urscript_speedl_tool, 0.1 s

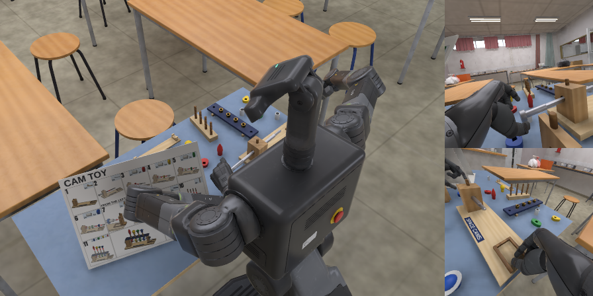R 316 1108 1224, -12 90 -42, -96 0 27, 0, tips 17 39 125, 16 56 126, 7 44 74, -10 40 66, -21 39 60. L 21 1064 933, 12 64 76, 57 59 -58, 32, tips 15 -14 124, 15 -79 126, 6 -44 74, -10 -40 66, -21 -39 60. Base. Camera 1878, 0 72 70, 100 0 0

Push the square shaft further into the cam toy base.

speedl(in_tool([0.000, 0.000, 0.000, 0.00, 0.00, 0.00]), a=5) # right
rq_move(255) # right
set_thumb([0.000, 0.000, 0.000]) # right
set_index([0.000, 0.000, 0.000]) # right
set_middle([0.000, 0.000, 0.000]) # right
set_ring([0.000, 0.000, 0.000]) # right
set_little([0.000, 0.000, 0.000]) # right
speedl(in_tool([-0.036, 0.039, 0.039, 0.00, 0.00, 0.00]), a=5) # left
rq_move(178) # left
set_thumb([0.000, 0.000, 0.000]) # left
set_index([0.000, 0.045, -0.001]) # left
set_middle([0.000, 0.000, 0.000]) # left
set_ring([0.000, 0.000, 0.000]) # left
set_little([0.000, 0.000, 0.000]) # left
set_base([0.000, 0.000, 0.00])
